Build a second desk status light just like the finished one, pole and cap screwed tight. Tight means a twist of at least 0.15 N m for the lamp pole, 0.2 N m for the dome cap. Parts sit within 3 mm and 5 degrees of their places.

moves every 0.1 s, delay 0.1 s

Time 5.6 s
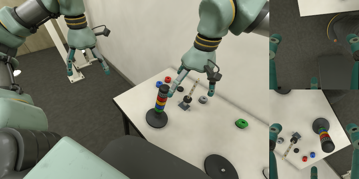C547 R549573324500600500412500547142t500418647i571541647m429541647e601524277 L457567347500600500588500452142t500582647i571459647m429459647e396538326 E528546

B507500500
B505500500
B504500500
hold
hold
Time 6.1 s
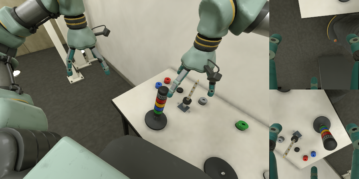C547 R544574325500600500412500547142t500418647i571541647m429541647e597525278 L452568347500600500588500453142t500582647i571459647m429459647e392539326 E528546

hold
hold
hold
hold
hold
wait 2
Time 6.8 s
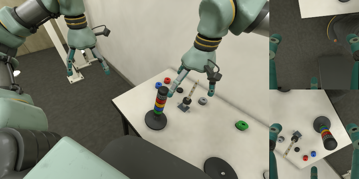C547 R545574325500600500412500547142t500418647i571541647m429541647e597525279 L453568347500600500588500453142t500582647i571459647m429459647e392539326 E528546

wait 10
E495500
E474499
E441498
E407496
E384495
E380495
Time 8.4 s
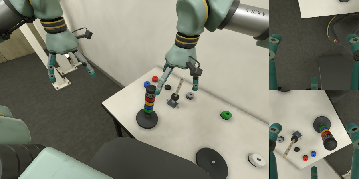C547 R533574330500600500407500536142t500418647i571541647m429541647e591525290 L439568341500600500593500464142t500582647i571459647m429459647e382539313 E518546

E397496
E431498
hold
hold
hold
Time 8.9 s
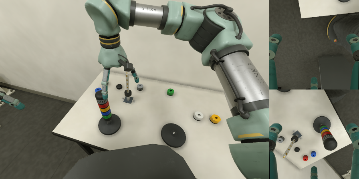C545 R483575333500600500401500485142t500418647i571541647m429541647e553526327 L396569296500600500599500515142t500582647i571459647m429459647e360539243 E491545

hold
hold
hold
R501499501500499500500t500503500i497499500m503499500 L509498498t500497500i497502500m503502500
R501499503500497500500t500512500i490494500m510494500 L517498497t500495500i496503500m504503500e502496507
R502499506500495500500i490494500m510494500 L530499495t500495500i496502500m504502500
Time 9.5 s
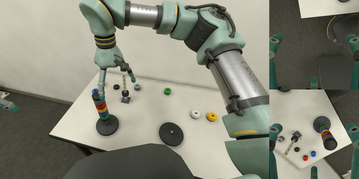C545 R480575333500600500402500482142t500421647i568540647m432540647e550525330 L395568293500600500598500518142t500580647i569460647m431460647e360539240 E490545

R503498509500493500500t500510499i491495499m509495499 L539500494t500496500i496502500m504502500
R504498511500491500500t500506500i491495500m509495500 L548501493500500499500t500497500i496502500m504502500
R504498513500490501500t500505500i490494500m510494500 L553501493501500498500t500497500i496502500m504502500
R503499513501490501500t500505500i490494500m510494500 L555501494501499497500t500497500i496502500m504502500
R503499513501490500500t500507500i492495500m508495500 L556502496501499497500t500497500i496502500m504502500
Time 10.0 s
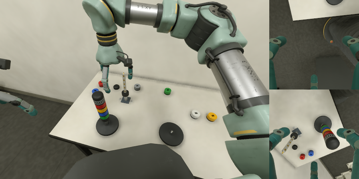C545 R481574338500600499405500470107t500435647i552530647m448530647e550524329 L413569291501600501598499518129t500573647i562464647m438464647e362538249 E490545

R502499512501490500500t500508500i496498500m504498500 L556503498501499497500t500497500i497502500m503502500
R502499513500490500500t500508500i497499500m503499500 L556504499501499496500t500497500i497502500m503502500
R503500513500490500500t500500501i495497500m505497500 L556505500501499496500t500497500i496502500m503502500
R503499513500490500500t500511500i479488497m521488497 L556506501501499495500t500497500i496502500m504502500
R503499513500490500500t500503500i501500500m499500500 L555507502502499495500t500497500i496502500m504502500
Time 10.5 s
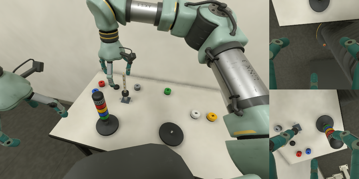C545 R481575344500600500410500456088t500444647i543525647m457525647e550524329 L436571291505600502598495519117t500568647i557467647m443467647e371540270 E490545

R503498513500490500500t500502499i506503500m494503500 L554508502502499495500t500497500i496502500m504502500
R503498513501490500500 L554509502502499495500t500497500i496502500m504502500e541517546
R503498513501490500500 L554510503502499495500t500496500i496502500m504502500
R503499513501490500500 L553514505502499494500t500496500i496503500m504502500
R503499514500490500500 L551518507502498493500t500496500i496503500m504503500
